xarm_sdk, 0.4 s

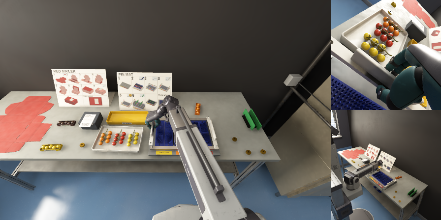R 595 267 95, -1 -1 -100, -2 100 -1, 16, tips 16 35 120, 23 66 122, 5 65 121, -7 29 66, -17 28 67. Base. Head 1 46. Camera 35 174 832, 70 2 -72, 3 -100 0
arm.set_servo_cartesian([595.1, 267.1, 95.2, -179.6, -0.6, -179.1])
arm.set_gripper_position(146)
arm.move_thumb(15.7, 34.5, 119.7)
arm.move_index(22.8, 65.7, 122.3)
arm.move_middle(5.1, 65.4, 121.3)
arm.move_ring(-7.4, 29.0, 66.0)
arm.move_little(-16.7, 28.1, 66.8)
base.move(0.0, 0.0, 0.0)
head.move(1.4, 45.8)

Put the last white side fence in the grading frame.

arm.set_servo_cartesian([595.5, 267.7, 91.1, -179.6, -0.5, -179.1])
arm.set_gripper_position(14)
arm.move_thumb(19.0, 61.6, 106.6)
arm.move_index(21.1, 49.2, 117.1)
arm.move_middle(5.0, 51.3, 115.1)
arm.move_ring(-8.0, 28.8, 64.9)
arm.move_little(-14.8, 29.1, 66.5)
base.move(0.0, 0.1, 0.0)
head.move(1.5, 45.8)
